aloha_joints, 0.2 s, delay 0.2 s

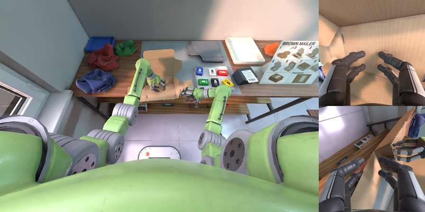R joints 24 -14 51 58 87 -114 -49, 516 -184 33, 30 70 -65, 26 60 76, 32, tips 18 -24 147, 18 24 147, -18 24 147, -18 -26 147. L joints -11 19 31 48 61 -113 -39, 586 -9 26, 1 -42 -91, -1 91 -42, 29, tips 18 22 146, 18 -23 147, -18 -23 147, -18 23 147. Torso joints 700. Base. Head 0 64. Camera 93 -1 726, 44 0 -90, 0 -100 0
[-0.199, 0.329, 0.544, 0.840, 1.061, -1.964, -0.680, 0.23, 0.018, 0.022, 0.146, 0.018, -0.023, 0.147, -0.018, -0.023, 0.147, -0.018, 0.023, 0.147, 0.420, -0.252, 0.888, 1.012, 1.520, -1.992, -0.864, 0.25, 0.018, -0.024, 0.147, 0.018, 0.024, 0.147, -0.018, 0.024, 0.147, -0.018, -0.026, 0.147, 0.700, 0.000, 0.000, 0.000, 0.001, 1.116]

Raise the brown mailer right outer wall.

[-0.199, 0.326, 0.525, 0.839, 1.052, -1.937, -0.702, 0.32, 0.018, 0.034, 0.149, 0.018, -0.023, 0.147, -0.018, -0.023, 0.147, -0.018, 0.026, 0.148, 0.439, -0.153, 0.867, 0.903, 1.608, -2.110, -0.889, 0.24, 0.018, -0.023, 0.147, 0.018, 0.023, 0.147, -0.018, 0.022, 0.147, -0.018, -0.022, 0.146, 0.700, 0.000, 0.000, 0.000, 0.001, 1.116]
